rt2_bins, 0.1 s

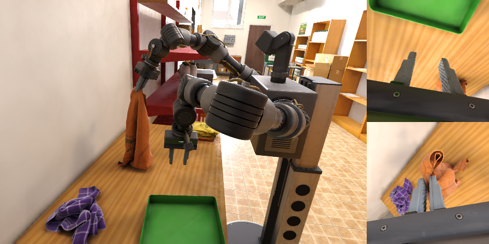R 665 3 1182, 46 5 -89, -51 -80 -31, 7. L 429 290 996, 9 -19 -98, 98 18 6, 40. Base. Camera 341 978 1414, 10 -93 -36, -99 -12 4

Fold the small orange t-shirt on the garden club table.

0 121 125 134 131 128 119 238 128 128 128 128 128 128 163 128 128 128
